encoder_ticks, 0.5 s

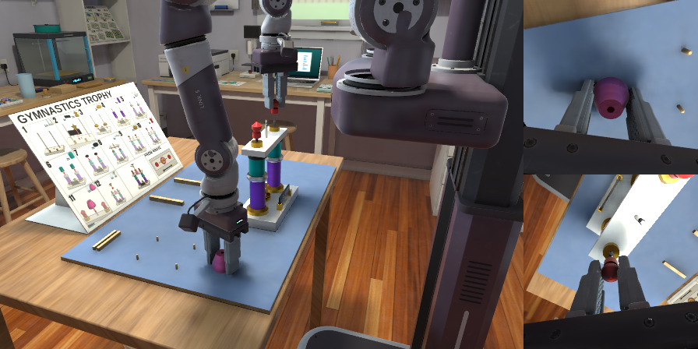R joints -26 19 13 132 0 17 71, 308 -69 265, -1 0 -100, 71 70 -1, 21. L joints 13 53 42 97 -1 -13 -122, 312 244 22, 0 0 -100, 94 -35 0, 41. Torso joints 799. Base. Camera 40 790 471, 30 -86 -40, -94 -33 0
1755,2268,2191,3548,2050,2237,2855,21,2191,2652,2528,3155,2038,1903,659,41,799,0,0,2048

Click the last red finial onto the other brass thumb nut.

1754,2280,2203,3546,2046,2209,2860,0,2191,2652,2528,3155,2038,1903,659,31,799,0,0,2048
